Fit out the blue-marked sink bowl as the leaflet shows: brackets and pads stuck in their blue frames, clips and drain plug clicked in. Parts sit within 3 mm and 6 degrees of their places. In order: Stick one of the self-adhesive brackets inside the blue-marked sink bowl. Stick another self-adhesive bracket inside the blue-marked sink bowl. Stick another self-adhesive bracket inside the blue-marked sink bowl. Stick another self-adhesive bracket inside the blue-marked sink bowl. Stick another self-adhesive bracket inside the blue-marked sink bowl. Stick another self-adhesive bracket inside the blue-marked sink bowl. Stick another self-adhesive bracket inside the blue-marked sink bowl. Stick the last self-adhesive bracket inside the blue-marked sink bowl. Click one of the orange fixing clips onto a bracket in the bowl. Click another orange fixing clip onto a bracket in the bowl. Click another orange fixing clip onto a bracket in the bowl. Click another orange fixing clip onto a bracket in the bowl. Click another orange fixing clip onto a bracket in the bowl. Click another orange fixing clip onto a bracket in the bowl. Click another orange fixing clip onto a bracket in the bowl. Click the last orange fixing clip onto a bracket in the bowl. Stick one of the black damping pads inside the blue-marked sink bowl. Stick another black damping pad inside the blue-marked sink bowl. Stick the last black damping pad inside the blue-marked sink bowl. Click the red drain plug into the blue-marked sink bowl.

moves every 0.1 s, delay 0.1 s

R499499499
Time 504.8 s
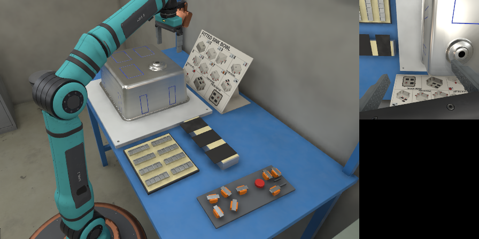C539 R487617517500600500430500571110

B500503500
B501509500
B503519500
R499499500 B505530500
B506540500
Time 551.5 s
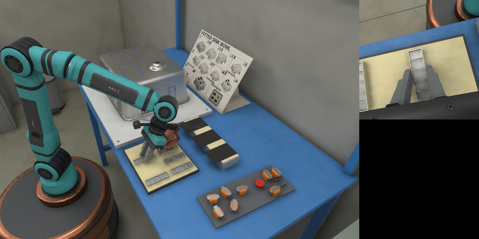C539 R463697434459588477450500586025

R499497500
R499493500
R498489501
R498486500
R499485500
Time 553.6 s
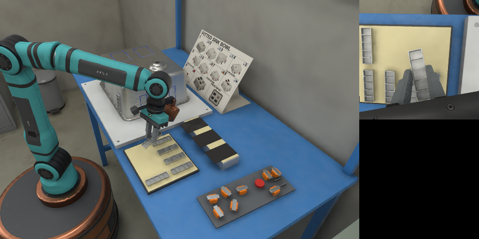C539 R471681447487598486426500567025

R516496528513483489500
R516496529514483490500
R516496530514483491500
R516495530515483492500
R515495532515483493500
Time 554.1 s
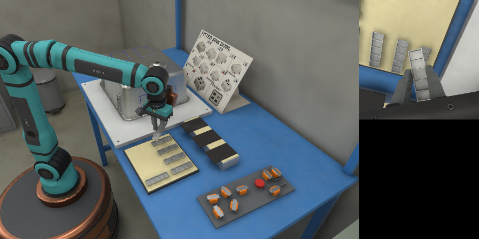C539 R479680460502600505411500545025

R514495533515483493500
R514495534516484494500
R513496535516484495500
R513496536517483496500
R512497538516483497500
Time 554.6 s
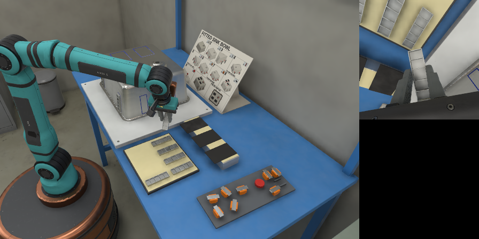C539 R486678477506595532402500518025

R511496538517483498500
R510497538517483499500
R510498537517483500500
R509499537517483500500
R509500535517484501500
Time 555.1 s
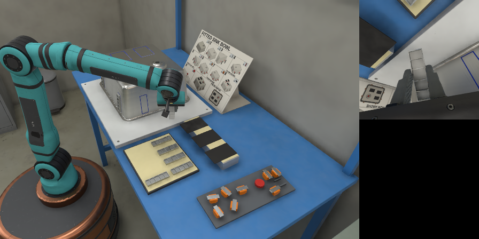C539 R491677493496584554400500492025

R508501533517484502500
R508503530517483503500
R508505527516483504500
R507505526516483505500
R505506525516484506500
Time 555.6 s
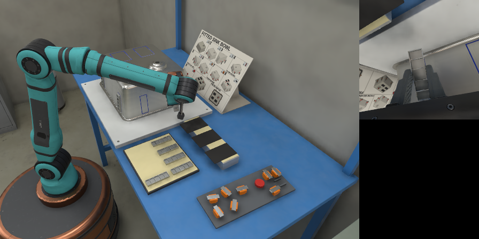C539 R495679505478570568405500469025

R502508527515484506500
R498508529513486506500
R493507531510489505500
R489505530507493504500
R489503524504496502500
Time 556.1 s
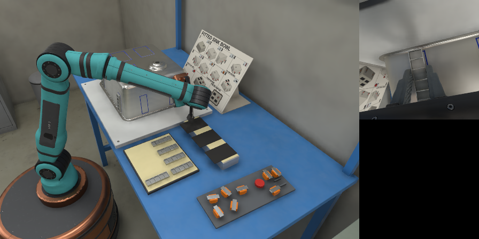C539 R494683518459554574413500451025

R491500516
R495498508
hold
hold
hold
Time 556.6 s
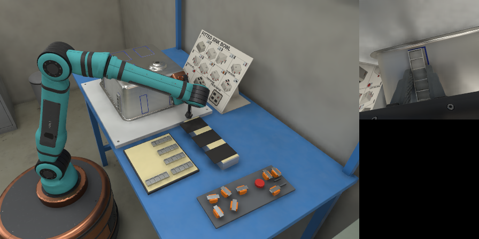C539 R492683522457553574413500450025

R497500501500500500506
R495500502
R494500504
R494499504
R495499504
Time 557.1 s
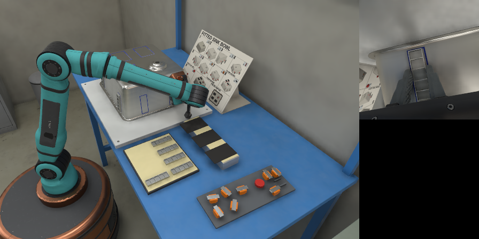C539 R490684524457552574413500450025

R496499503
hold
hold
R498499502500499500514
R498499502500499500511
hold
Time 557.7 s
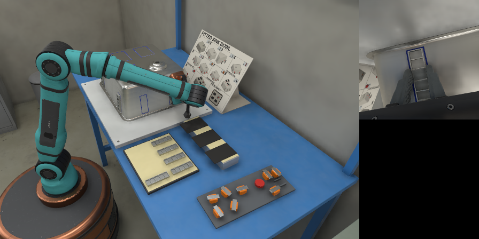C539 R490684524457553573414500449039

R498498500
R499498498
R501498496
R503498492
R505498489
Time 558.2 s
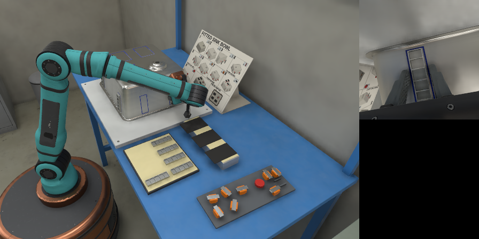C539 R491684523457552573414500449036

R505498488
R504499490
R503499493
hold
hold
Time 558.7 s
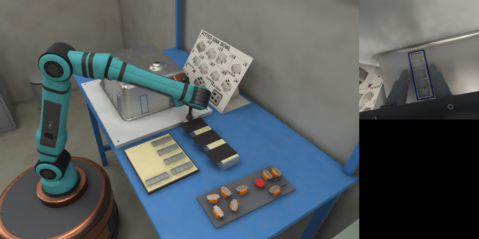C539 R493684519457552573414500449036

hold
R501494494500501499506
R503489487499502499500
R505486476495506497500
R505487469491510496500
R502490464488514494500
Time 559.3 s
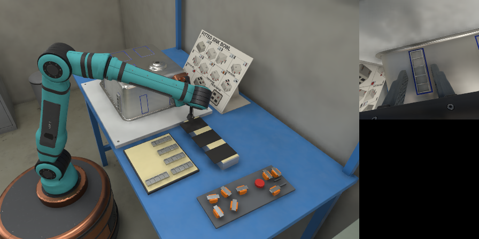C539 R495680512463557573411500455042

R500494463486516494500
R497498463485516494500
R497500463484516495500
R496501463484517495500
R496501462483517496500
